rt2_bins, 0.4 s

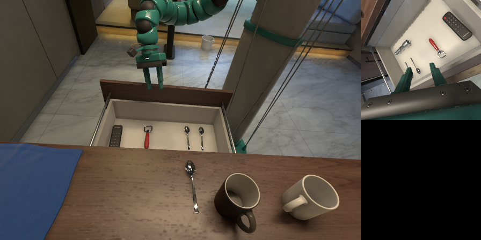R 480 -167 252, 18 48 -86, 37 -84 -39, 45. Camera 877 277 704, -55 -40 -73, -69 72 12

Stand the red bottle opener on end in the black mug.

0 162 150 85 86 138 169 151
